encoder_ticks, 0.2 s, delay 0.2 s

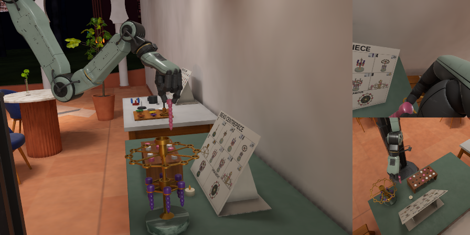R joints 27 19 112 -11 -94 14, 583 -284 386, 1 -2 -100, 70 -72 2, 8, tips 20 37 148, 21 75 149, 8 53 78, -13 50 69. Torso joints 819. Camera 400 -1418 594, 17 96 -23, 98 -19 -5
2357,2259,3322,1918,982,2208,8,20,37,148,21,75,149,8,53,78,-13,50,69,819

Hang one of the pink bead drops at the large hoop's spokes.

2443,2333,3213,1968,1029,2148,0,20,41,147,21,71,148,8,53,78,-13,50,69,819
